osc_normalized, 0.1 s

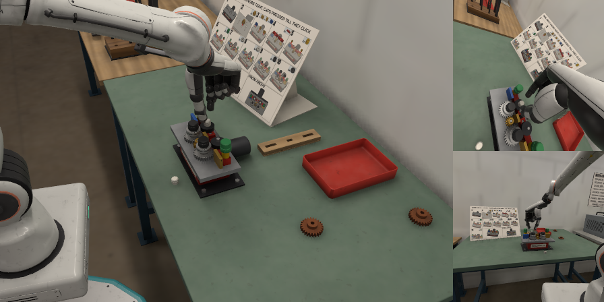R 510 212 151, 0 0 -100, 55 84 0, 13, tips 21 41 177, 21 91 178, 9 62 106, -14 57 94, -30 55 85. Base. Camera 358 -676 755, 17 75 -64, 98 -22 0

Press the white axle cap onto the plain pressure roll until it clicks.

[0.000, 0.000, 0.000, 0.000, 0.000, 0.000, 0.80, 0.000, 0.000, 0.000, 0.000, 0.000, 0.000, 0.000, 0.000, 0.000, 0.000, 0.000, 0.000, 0.000, 0.000, 0.000, 0.000, 0.000, 0.000]
